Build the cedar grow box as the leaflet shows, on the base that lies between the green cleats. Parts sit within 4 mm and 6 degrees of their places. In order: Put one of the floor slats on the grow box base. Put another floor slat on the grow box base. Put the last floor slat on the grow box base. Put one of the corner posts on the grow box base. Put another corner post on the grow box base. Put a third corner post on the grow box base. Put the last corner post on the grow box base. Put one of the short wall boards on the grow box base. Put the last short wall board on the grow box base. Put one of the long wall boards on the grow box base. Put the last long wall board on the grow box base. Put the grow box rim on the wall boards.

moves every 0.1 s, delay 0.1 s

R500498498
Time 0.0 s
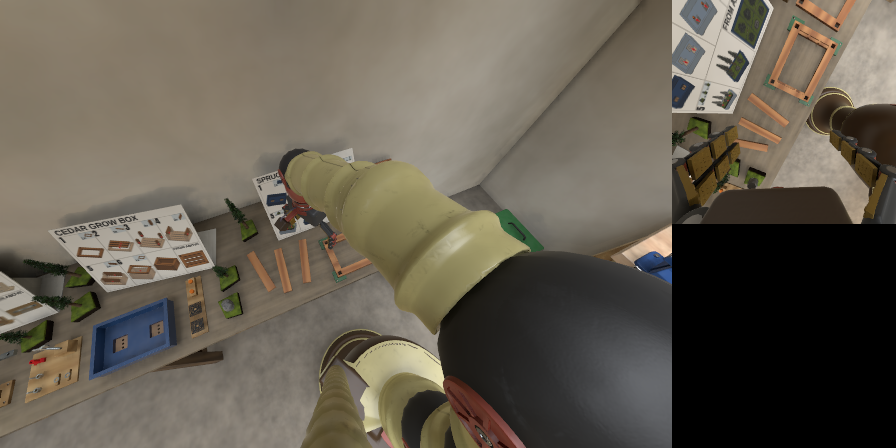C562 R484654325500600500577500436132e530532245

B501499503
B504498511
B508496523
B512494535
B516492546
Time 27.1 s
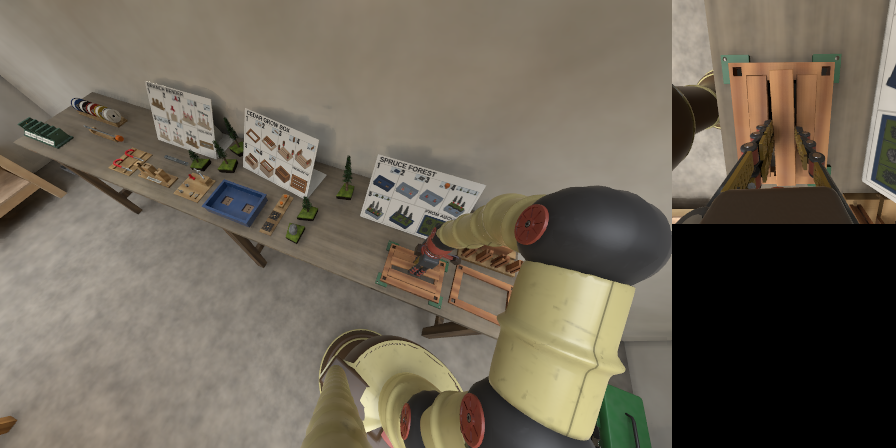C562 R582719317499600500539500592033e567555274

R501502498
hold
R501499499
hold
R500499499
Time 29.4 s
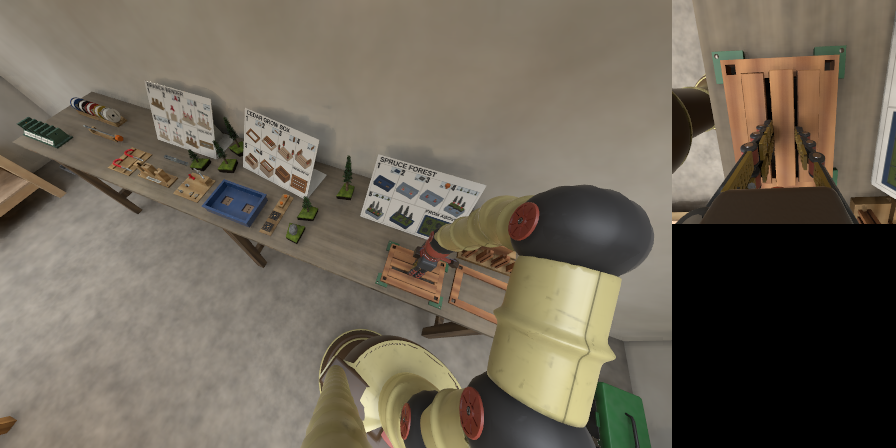C562 R582722317499600500540500592033e568557275

R500499498500500500515
R500499498500500500511
hold
hold
hold
hold
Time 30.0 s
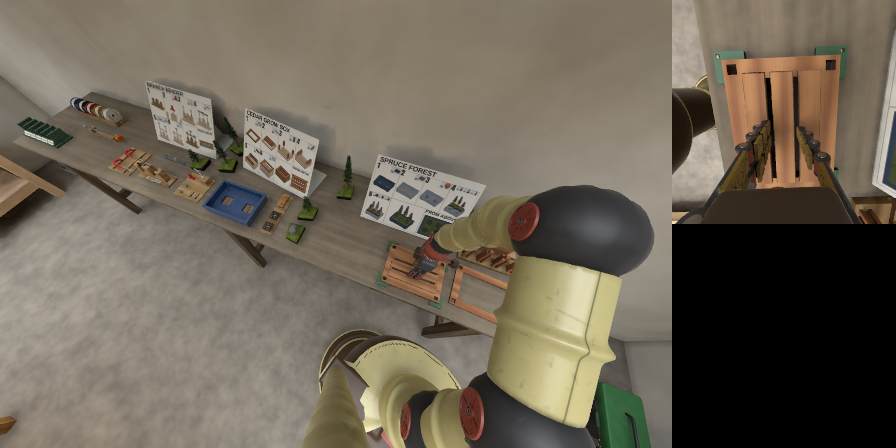C562 R582722317499600500540500592044e568557275

R501498499
R504490500500503500500
R509478500500506500500
R524467502500517500500
R542463506500529500500
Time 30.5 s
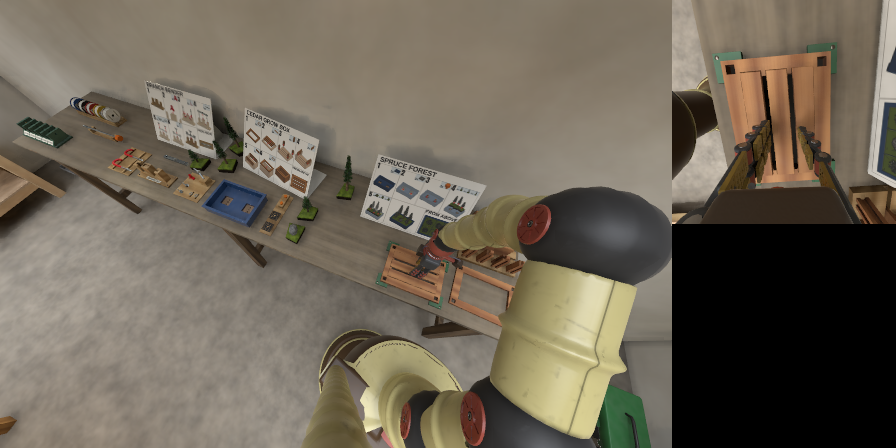C562 R586715317500600500550500587044e569553270

R556463509500537500500
R562465512500540499500
R563469511500540499500
R563473510499540499500
R564479509499540500500
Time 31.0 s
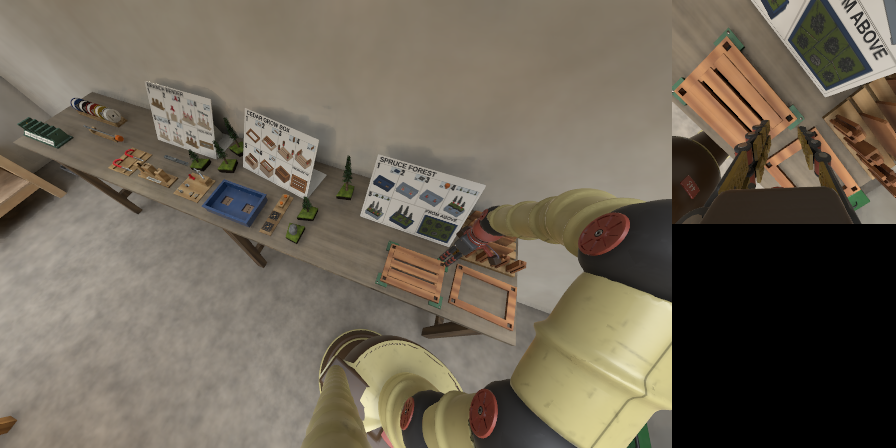C562 R616698323500600501594500535044e580550265

R566484509500540499500
R567492509500539499500
R566496510500539499500
R552503508500532499500
R534508504500521499500
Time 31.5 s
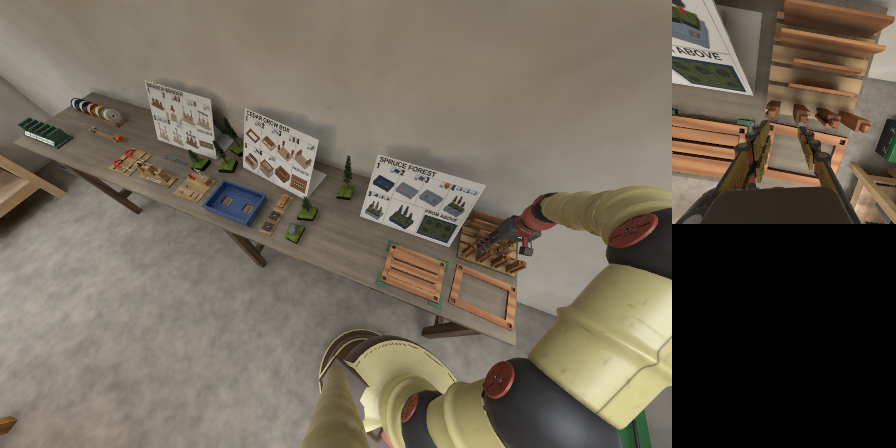C562 R648695329499600500595501469044e595558268

R516509501500510499500
R505504499
hold
hold
hold
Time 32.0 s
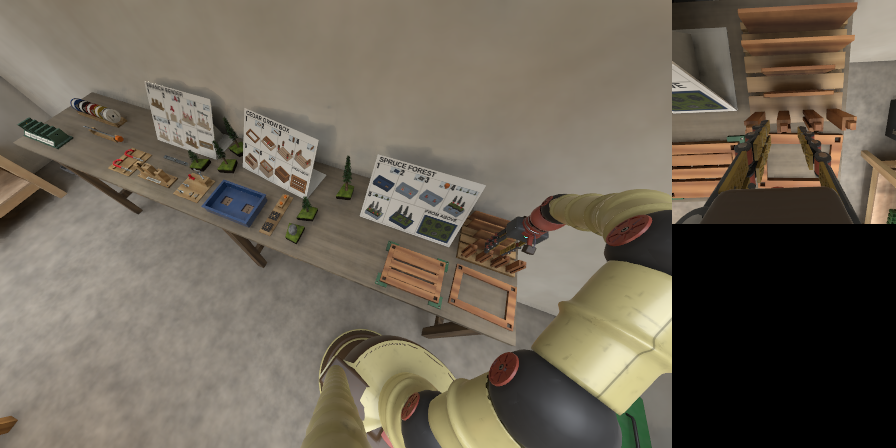C562 R653698329500600500592500460044e598561269

hold
hold
R500502499
R500505499
R500512500
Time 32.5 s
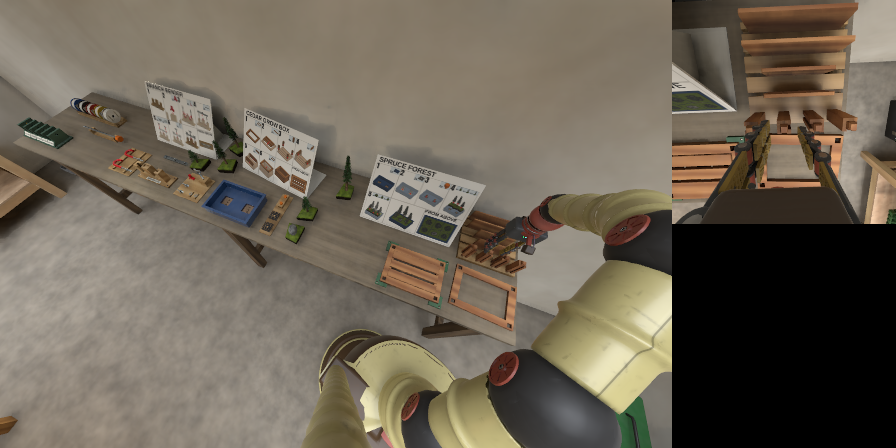C562 R653699329500600500592500461044e599562270

R500517500
R500522499
R501522499501501499460
R500516499501501499460
R499509498500500500460
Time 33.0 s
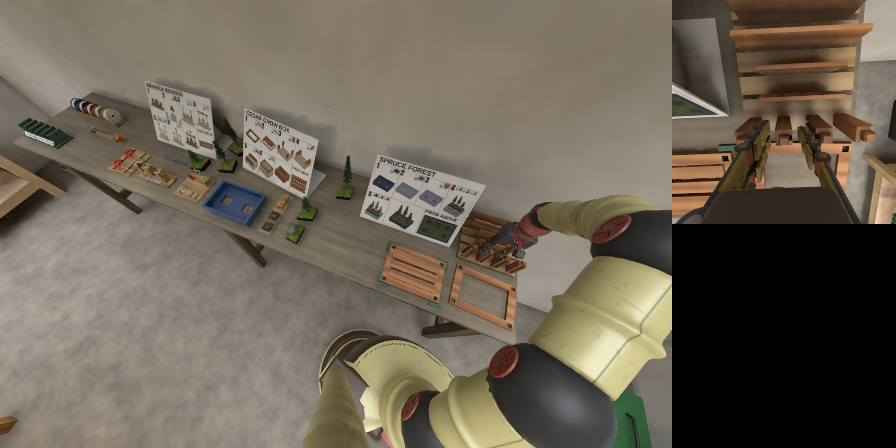C562 R653710330500600500592500460044e601567273

R499503499
R500501499500500500460
R500499499501500500463
hold
hold
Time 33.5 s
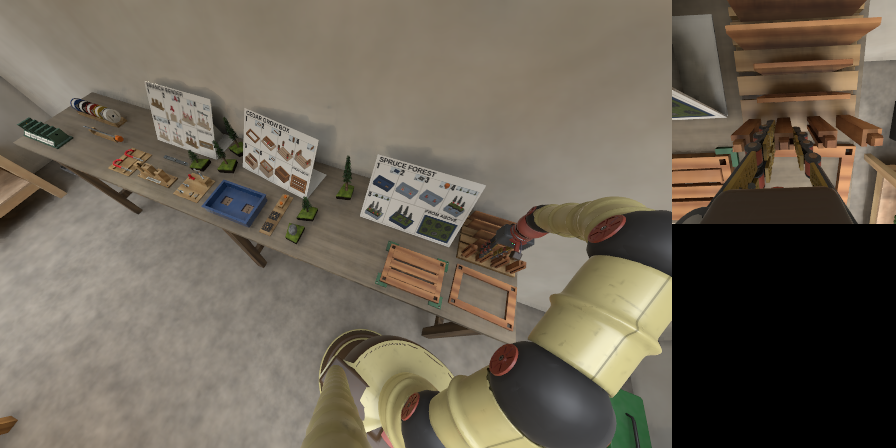C562 R653711330500600501592500460025e602568273

hold
hold
hold
R499488498
R496477495500499500500
R486466485500495500500
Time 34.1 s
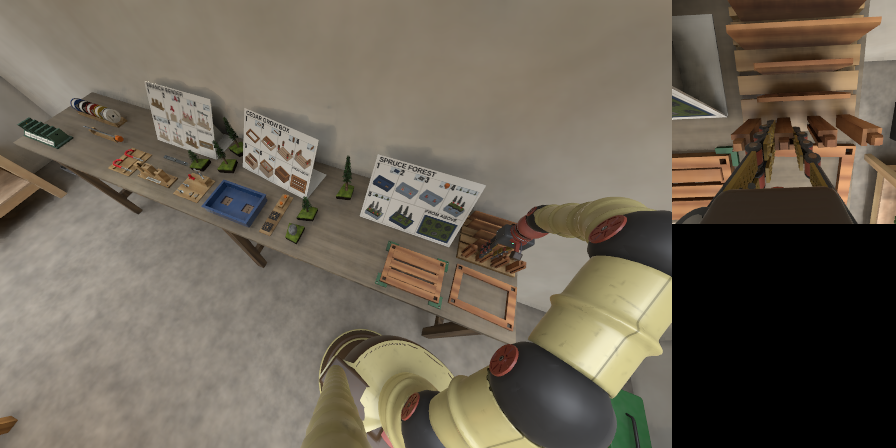C562 R652707329500600501592500460025e600565271

R474463475500491500500
R460465470500485500500
R450472470499481500500
R444484476498476501500
R441492483499471501500
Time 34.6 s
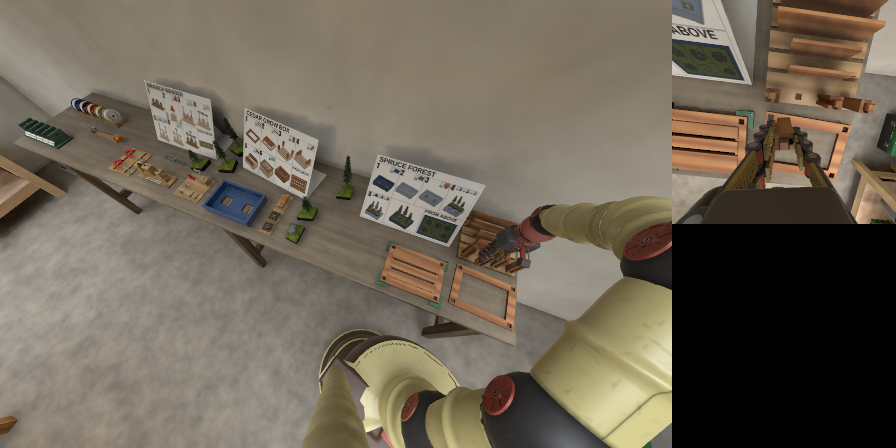C562 R632693317502600501599499488025e585548259

R437499487499468501500
R434501489499467501500
R433500490499466501500
R434500490500466502500
R434502491500468502500
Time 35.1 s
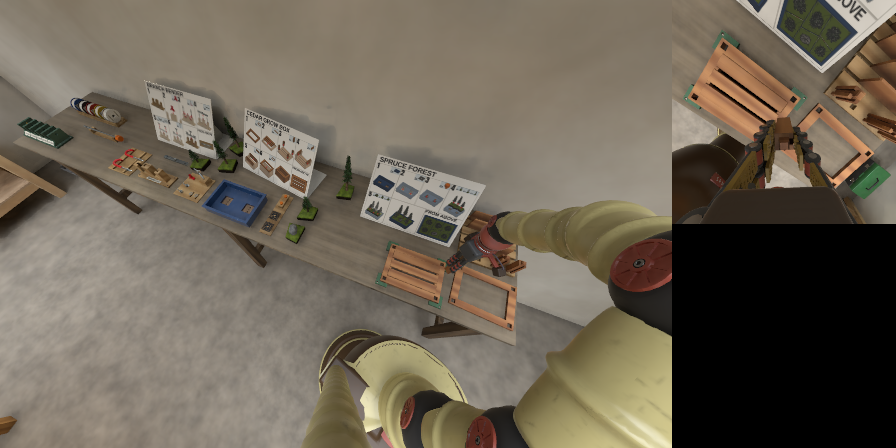C562 R599693311501600501589498545025e568541253

R434506493500469502500
R434510495500471501500
R434512497500472501500
R435516498500474502500
R439519500500476502500
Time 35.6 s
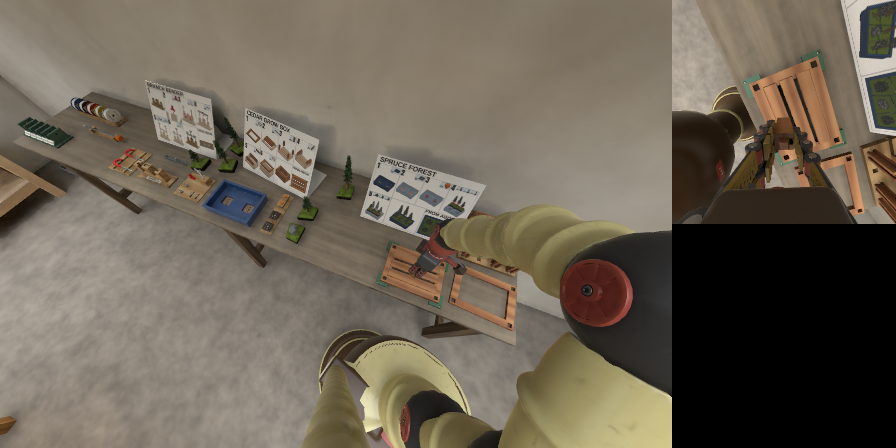C562 R569697310502600500559499581025e555541254

R455520499500482502500
R473518499500489502500
R488511499
R496504499
hold
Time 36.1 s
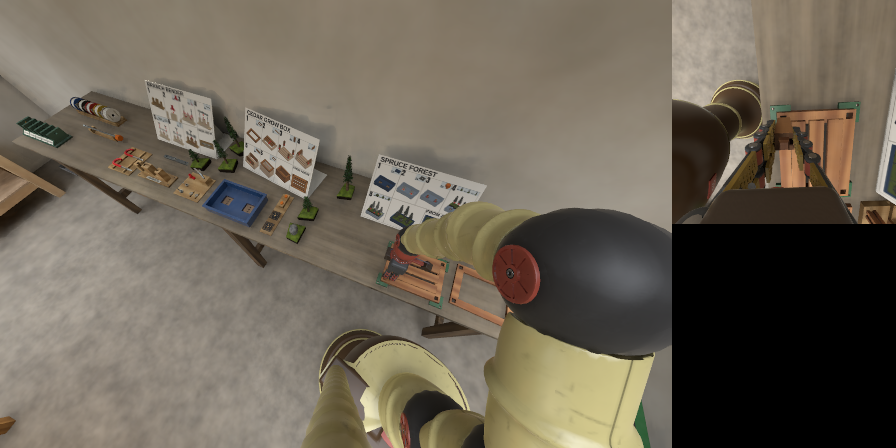C562 R552706310500600500540500592025e550544260

hold
R500499499
hold
hold
hold
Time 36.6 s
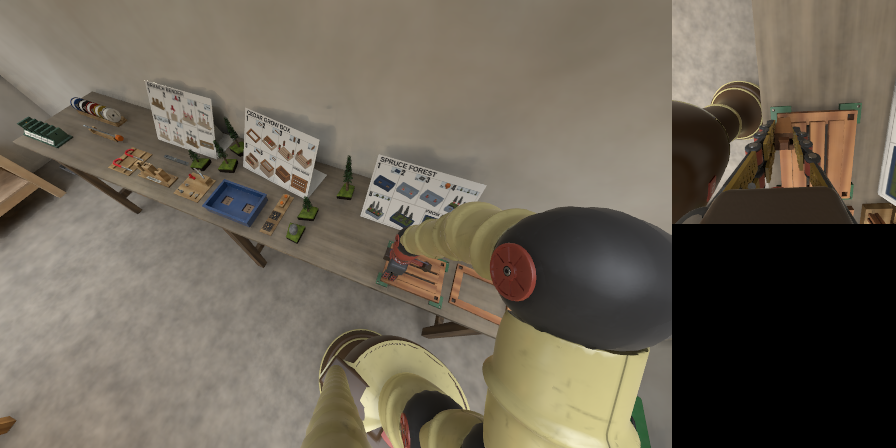C562 R552706310499600500540500592025e550545260

hold
R501498499
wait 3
R499499498
R498500498501499499500
R498502498
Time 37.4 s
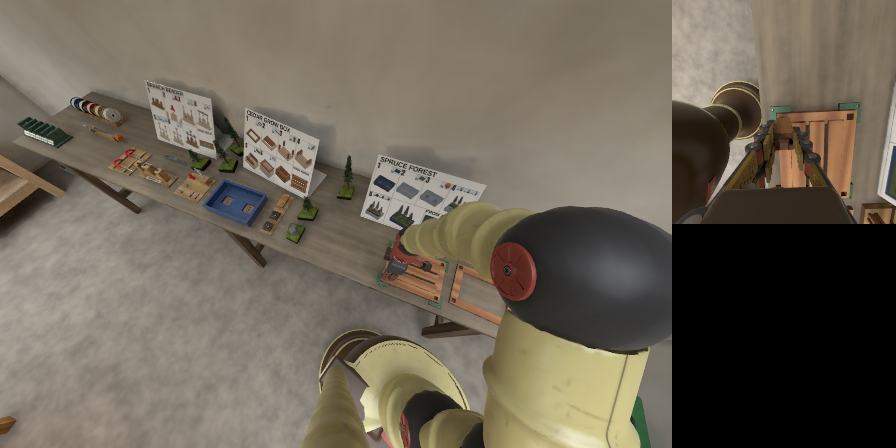C562 R552707310500600500540500592025e550545260

R499503498
R500504498
R501504499
R501504499
R500504499
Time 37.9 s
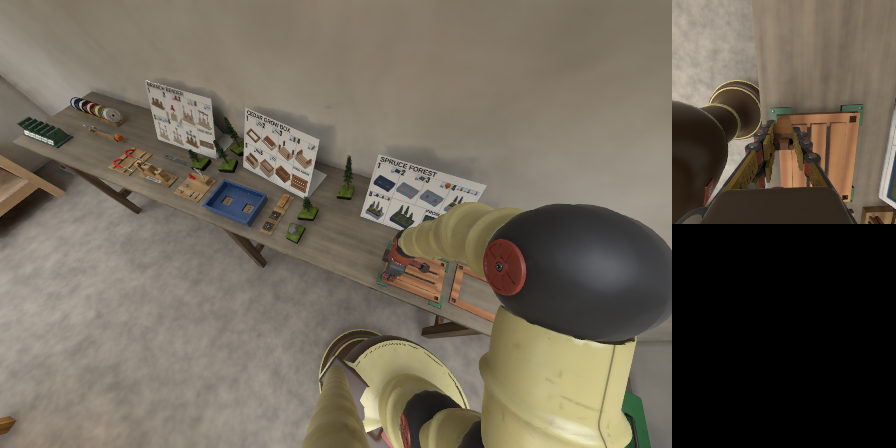C562 R552709310500600501539499592025e550546262

R500504498
R500504498
R500503498
R500498498
hold
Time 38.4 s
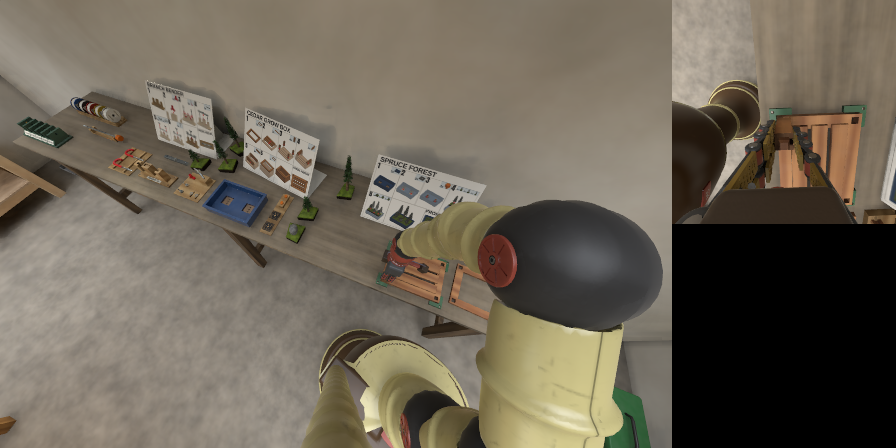C562 R552711310500600501539499592025e550547264

hold
hold
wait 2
R500499499500500500517
hold
hold
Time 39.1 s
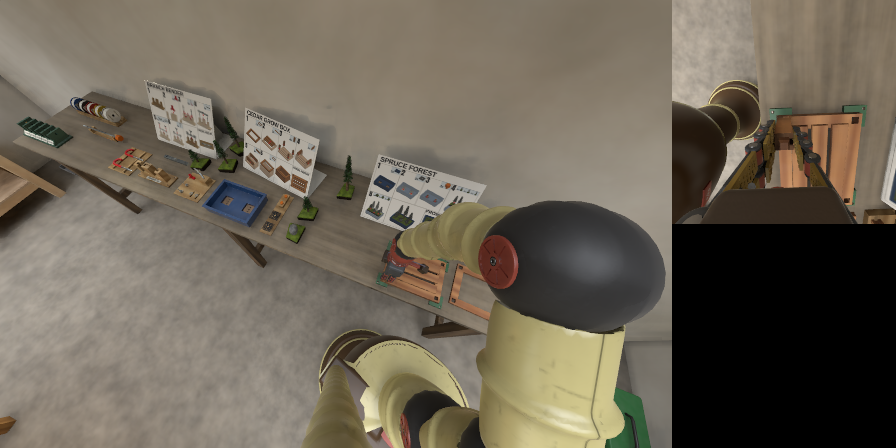C562 R552711310500600501539499592025e550547263

hold
hold
hold
hold
hold
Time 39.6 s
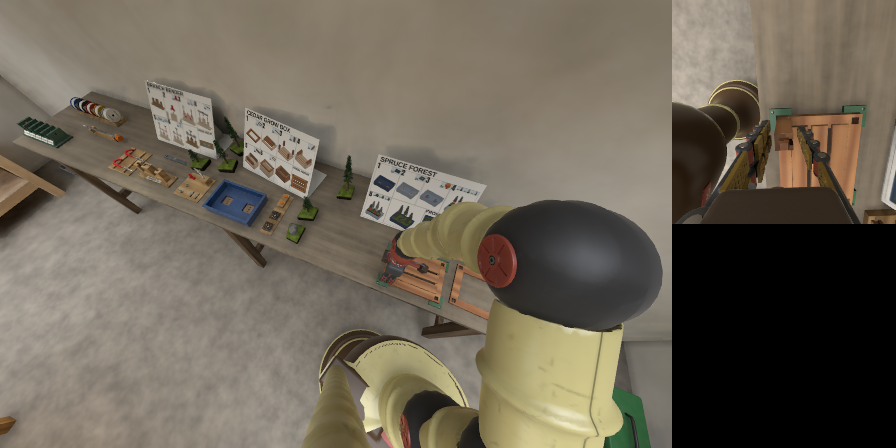C562 R551711310500600501539499592042e550547263

R500495498
R500489498
R502480498
R507468499
R518461501500500500505
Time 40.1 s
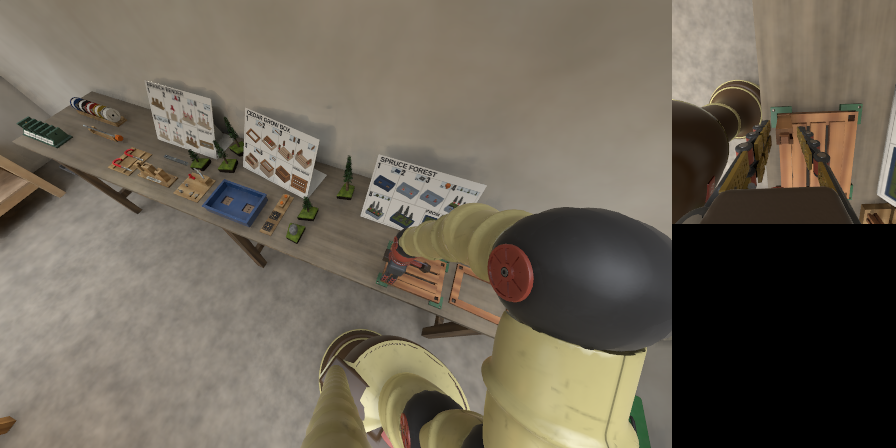C562 R553703309500600501539499592042e550543257

R535464502
R550472503
R562478504
R568481504
R569484503500500499497
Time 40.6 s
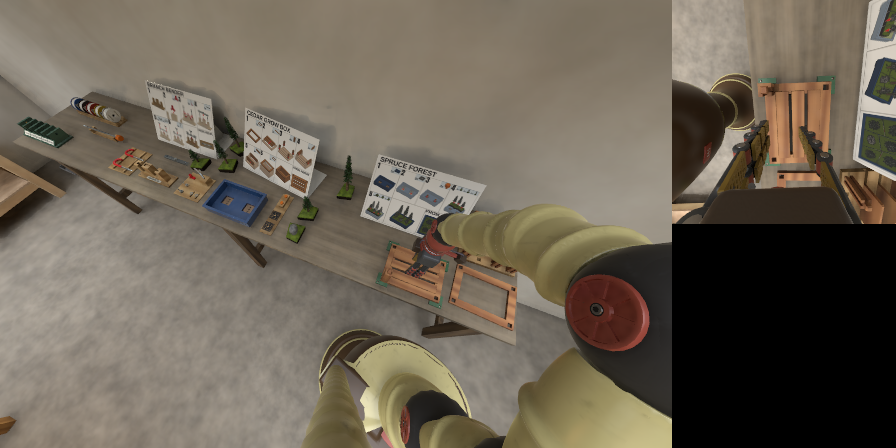C562 R578689312499600501539499592047e559538249

R569488501
R569491502
R570492503499501498507
R570495503
R569498503
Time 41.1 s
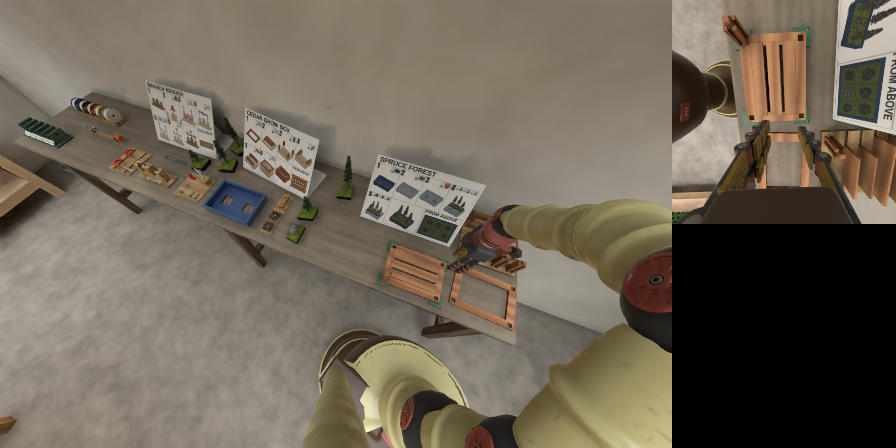C562 R613685314499600500540500592044e573541252

R570501504500500499500
R570503504
R571506505
R570508504
R570509503
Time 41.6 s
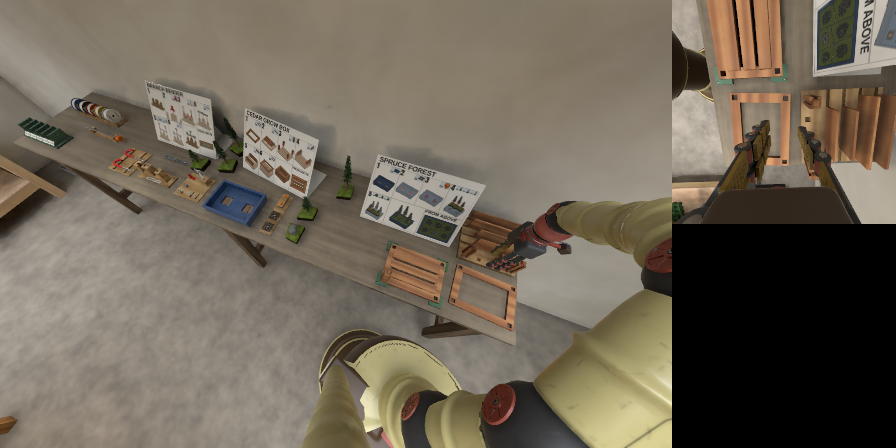C562 R648688316499600500540501592044e592551259

R568509503
R562513503
R552517503
R537521502
R523523501
